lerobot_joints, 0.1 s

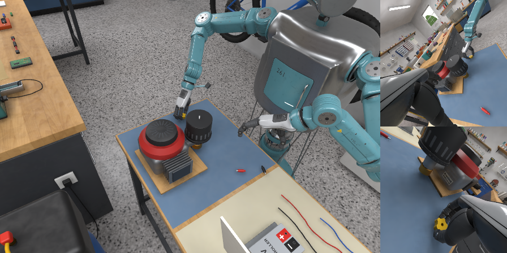R joints 64 65 -87 108 43 -37 39, 476 -274 20, 0 0 -100, 92 40 0, 26, tips 15 27 124, 22 68 125, 4 68 125. L joints 57 47 -32 121 75 -81 3, 461 161 253, 6 -9 -99, -59 80 -11, 96, tips 15 21 118, 21 -115 119, 4 -116 120. Torso joints 309. Base. Camera 965 438 846, -42 -55 -72, -82 57 4
{"right_j1.pos": 64.1, "right_j2.pos": 64.7, "right_j3.pos": -87.4, "right_j4.pos": 108.5, "right_j5.pos": 43.1, "right_j6.pos": -37.0, "right_j7.pos": 39.1, "right_grip.pos": 27, "right_thumb_x.pos": 14.9, "right_thumb_y.pos": 27.0, "right_thumb_z.pos": 123.8, "right_index_x.pos": 21.8, "right_index_y.pos": 67.5, "right_index_z.pos": 125.2, "right_middle_x.pos": 3.6, "right_middle_y.pos": 67.9, "right_middle_z.pos": 124.8, "left_j1.pos": 56.5, "left_j2.pos": 46.8, "left_j3.pos": -32.4, "left_j4.pos": 121.0, "left_j5.pos": 75.0, "left_j6.pos": -81.1, "left_j7.pos": 2.7, "left_grip.pos": 100, "left_thumb_x.pos": 14.9, "left_thumb_y.pos": 20.7, "left_thumb_z.pos": 118.2, "left_index_x.pos": 21.3, "left_index_y.pos": -115.0, "left_index_z.pos": 119.1, "left_middle_x.pos": 3.7, "left_middle_y.pos": -115.6, "left_middle_z.pos": 120.2, "t1.pos": 309.4, "forward.pos": 0.0, "left.pos": 0.0, "turn_left.pos": 0.0}

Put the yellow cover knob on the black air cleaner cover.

{"right_j1.pos": 64.8, "right_j2.pos": 65.3, "right_j3.pos": -87.2, "right_j4.pos": 109.4, "right_j5.pos": 44.0, "right_j6.pos": -37.8, "right_j7.pos": 38.7, "right_grip.pos": 11, "right_thumb_x.pos": 16.7, "right_thumb_y.pos": 43.6, "right_thumb_z.pos": 119.3, "right_index_x.pos": 20.6, "right_index_y.pos": 54.6, "right_index_z.pos": 121.3, "right_middle_x.pos": 3.9, "right_middle_y.pos": 61.4, "right_middle_z.pos": 122.8, "left_j1.pos": 56.6, "left_j2.pos": 46.7, "left_j3.pos": -32.5, "left_j4.pos": 121.0, "left_j5.pos": 75.0, "left_j6.pos": -81.2, "left_j7.pos": 2.7, "left_grip.pos": 100, "left_thumb_x.pos": 14.9, "left_thumb_y.pos": 20.1, "left_thumb_z.pos": 118.3, "left_index_x.pos": 21.4, "left_index_y.pos": -114.6, "left_index_z.pos": 118.4, "left_middle_x.pos": 3.8, "left_middle_y.pos": -115.6, "left_middle_z.pos": 120.2, "t1.pos": 309.4, "forward.pos": 0.0, "left.pos": 0.1, "turn_left.pos": 0.0}
